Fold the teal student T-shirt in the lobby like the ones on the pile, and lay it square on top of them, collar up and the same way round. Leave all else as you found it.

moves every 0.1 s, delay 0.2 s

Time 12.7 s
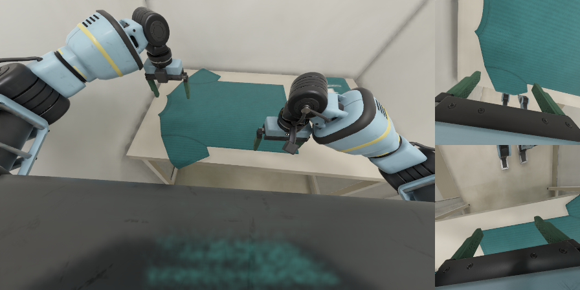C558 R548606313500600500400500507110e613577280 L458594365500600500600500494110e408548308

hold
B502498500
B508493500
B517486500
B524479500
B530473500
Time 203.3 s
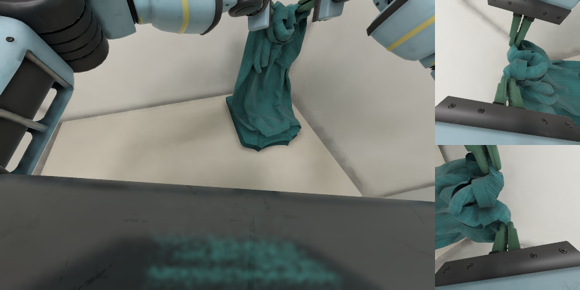C558 R565541405477546585487411545004e608542292 L540541397549533580512589456006e449521310

R494523519508500502500 L494523519508500502500
R495522519507500502500 L495522519507500501500
R495522519507500502500 L495522519507500501500
R495521517507500502500 L495521517507500502500
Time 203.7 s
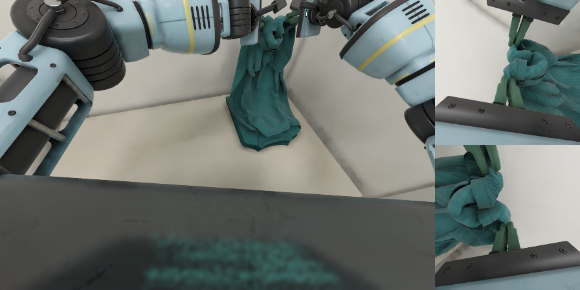C558 R562551414475536590489407534004e603549295 L537551405548526584510593466006e451531312

R496521515506500502500 L496522515506500502490
R497519514506501502500 L497519513505500501500
R497519512505501502500 L496519512505499501500
R497518509505500501500 L496518510505499501500
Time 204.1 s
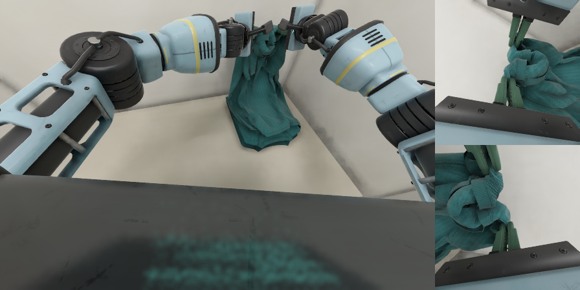C558 R560560421474526593492404525004e597555297 L536560413548519586507596474005e455542312

R497517508504500501500 L498517508505500501500
R498516506504500501500 L498516506504500501500
R498513505504500501500 L499514504503500501500
R500508503 L499508503
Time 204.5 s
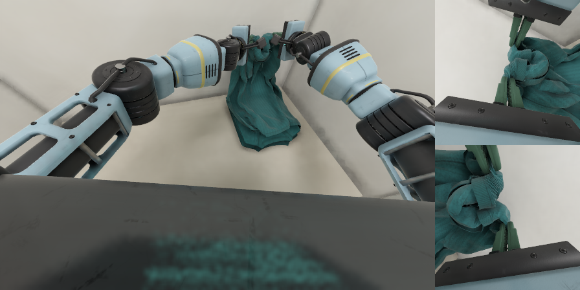C558 R559568425474520595494402519004e591559298 L534568417547514587505598481005e460551310

L500502501501500500500
hold
hold
hold
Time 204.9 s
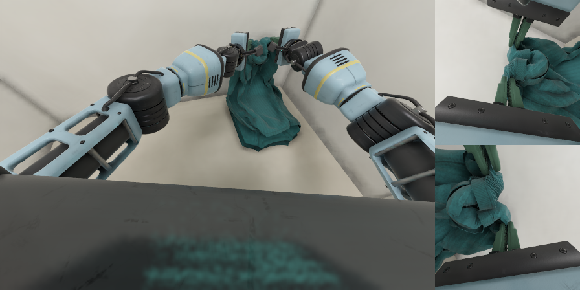C558 R559571426474517595495401516004e590560299 L534571418547513587505598483005e462553309

hold
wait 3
R500502499498500500500 L500501500498500500500
R501505498496500499500 L499504499496500499500
R501506498495500498500 L500505498495500498500
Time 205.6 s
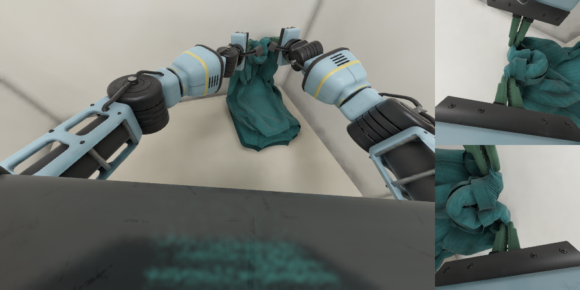C558 R559572426474518595495402518004e590560299 L534571418547514587505598482005e462553309

R500507497494500498500 L501507497494500498500
R501507496493500498500 L502507496493500498500
R502508496492500498500 L501507496493500498500
R501508495492500498500 L501508495492500498500
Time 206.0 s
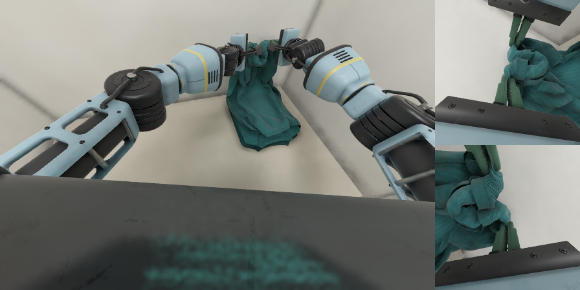C558 R559575425475527593492404526004e591558299 L534574417548520586508596473005e461551310

R501509493492500498500 L502510493492500498500
R503511490491500498500 L502510491492500498500
R504512488491500497500 L503512489491500498500e495489502
R503512487491500497500e509494497 L503513487490500498500e495489502
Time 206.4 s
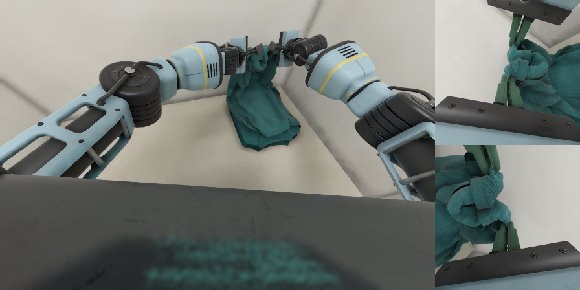C558 R560579422476540589489408538004e593556298 L535578414548529583511592462005e460548310

R504513485490500497500 L504513485490500497500e493492502
R505512484489500497500 L504512484490500497500e493493502
R505514484489499497500 L504513483489500497500
R505511485489500497500 L504512484489500497500
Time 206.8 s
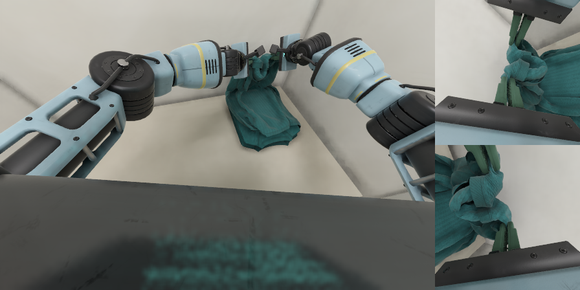C558 R562585415479554582485416551004e597555297 L537584408550539578515584449005e457544311

R504513484489500497500 L504513484488500497500
R505512485489500497500 L503512484488500497500
R506512485488501496500 L503511483489500497500
R506512484488501496500 L503512483488500497500
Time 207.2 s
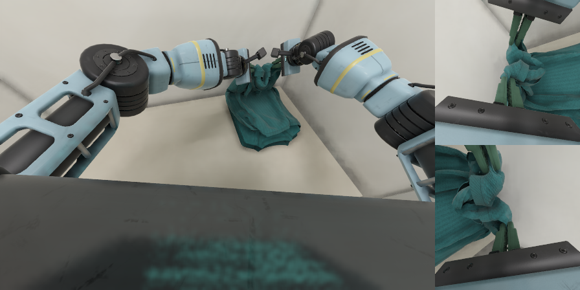C558 R564590409481567572481426564004e599553296 L538589401552549570519573435005e455542312

R505512484488501496500 L503511483488500498500
R507511485488501496500 L503511483488499498500
R506510485489500495500 L503510483488499498500
R506510485489500495500 L502511484488499498500
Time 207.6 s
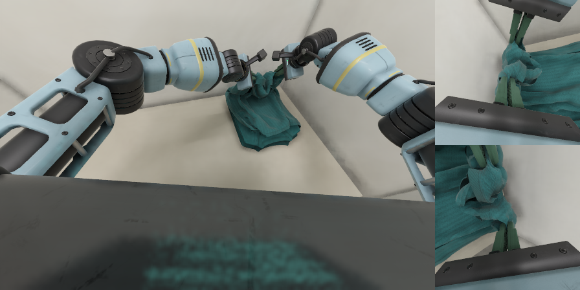C558 R567595402487580559478440577004e599551297 L540594393553559561522560423005e453542312

R506510485489501495500 L502510484488499498500
R508510486489501495500 L501510484488499498500
R509509486489501495500 L500508485488499499500e497501500
R510508487489501495500 L498508485488499500500e498500500
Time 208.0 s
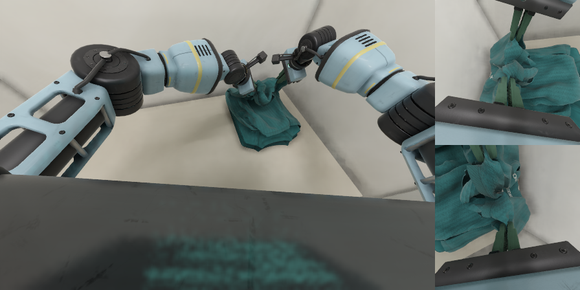C558 R570600395494589545475455586004e598550297 L540599386554567551525544414005e452543312

R510507489490501494500 L497508485488499500500e497502500
R510507489490501494500 L496508485489499500500
R510508489490501494500 L496509486489499501500
R510507490491501494500 L497507486489499501500
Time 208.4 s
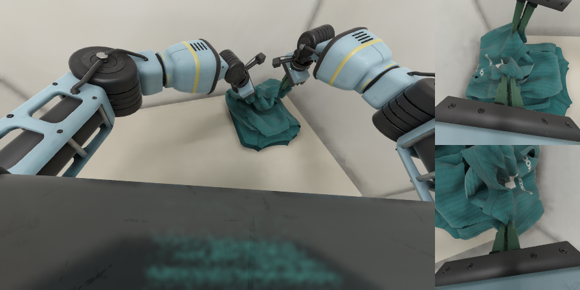C558 R574603390502595530473471592004e594549299 L539603380553575539527529408005e450544313

R510507490492501494500 L497507486489500501500
R510507490492501494500 L497507487490500501500
R510507490493501494500 L497507487491499501500
R508506491493500494500 L497506488491499501500
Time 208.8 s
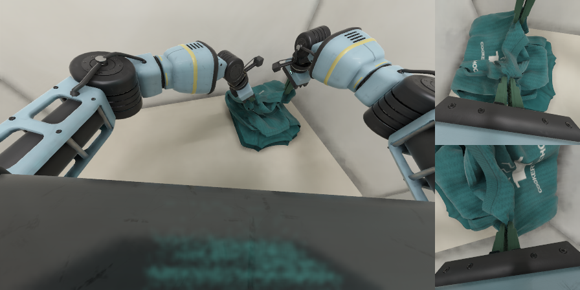C558 R579607386511598518472486595004e590549301 L538606374552581527527514405005e450546313

R509506491493500495500 L497505488491500501500
R509506492494501495500 L496506488492500501500
R508506493495500495500 L496506489493500501500
R507505493495500495500 L497505490493500501500
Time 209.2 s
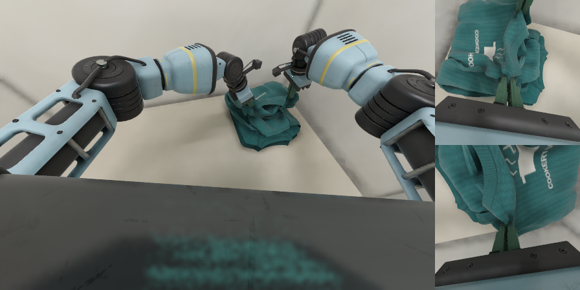C558 R583609382519598508472497596004e586549302 L536609368550585516528502404005e449547313

R507503494495500496500 L498504492494500501500
R504502496497500497500 L499503495
hold
hold
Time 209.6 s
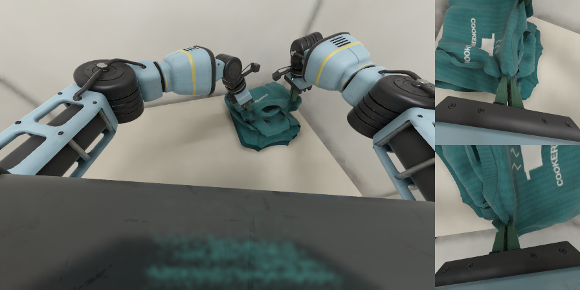C558 R585611379525597502472505596004e583550302 L536611365549587510528495404005e449549313

hold
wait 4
L500500499
Le498511499
Le498517499
